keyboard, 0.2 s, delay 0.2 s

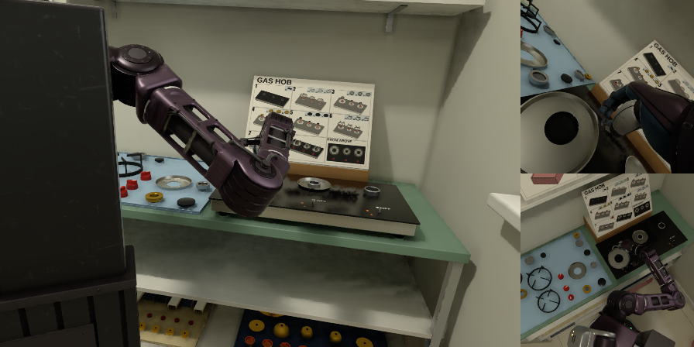R 15 288 930, -4 94 34, -17 -34 93, 5, tips 6 33 102, 20 49 104, 6 52 105, -8 35 52, -18 33 48. Base. Camera 417, 2 33 94, 100 -6 0

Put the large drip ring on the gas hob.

> a3 w8 k5 e6 z14 ring 0 0 1
